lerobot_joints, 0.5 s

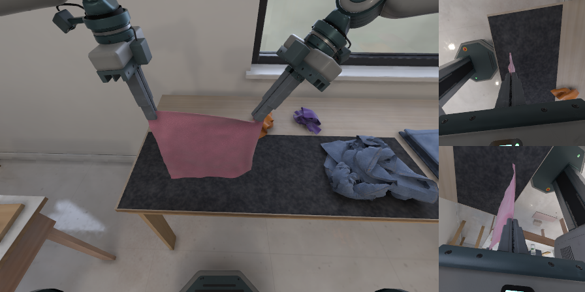R joints 135 42 -127 116 -31 52 119, 477 -95 360, -16 55 -82, -96 -28 0, 2. L joints 113 43 -88 119 115 -92 -14, 483 164 358, -1 -9 -100, 100 -3 0, 2. Torso joints 717. Base. Head 0 49. Camera 134 0 639, 66 0 -75, 0 -100 0
{"right_j1.pos": 134.5, "right_j2.pos": 41.8, "right_j3.pos": -127.0, "right_j4.pos": 116.4, "right_j5.pos": -31.1, "right_j6.pos": 52.4, "right_j7.pos": 118.9, "right_grip.pos": 1, "left_j1.pos": 112.9, "left_j2.pos": 42.6, "left_j3.pos": -88.0, "left_j4.pos": 118.8, "left_j5.pos": 114.5, "left_j6.pos": -92.1, "left_j7.pos": -13.5, "left_grip.pos": 2, "t1.pos": 716.7, "forward.pos": 0.0, "left.pos": 0.0, "turn_left.pos": 0.0, "pan.pos": 0.0, "tilt.pos": 48.8}

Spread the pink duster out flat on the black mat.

{"right_j1.pos": 135.3, "right_j2.pos": 43.3, "right_j3.pos": -128.5, "right_j4.pos": 121.3, "right_j5.pos": -33.1, "right_j6.pos": 49.2, "right_j7.pos": 120.5, "right_grip.pos": 0, "left_j1.pos": 112.5, "left_j2.pos": 44.5, "left_j3.pos": -87.9, "left_j4.pos": 123.8, "left_j5.pos": 114.3, "left_j6.pos": -90.7, "left_j7.pos": -10.8, "left_grip.pos": 0, "t1.pos": 716.7, "forward.pos": 0.0, "left.pos": 0.0, "turn_left.pos": 0.0, "pan.pos": 0.0, "tilt.pos": 48.8}
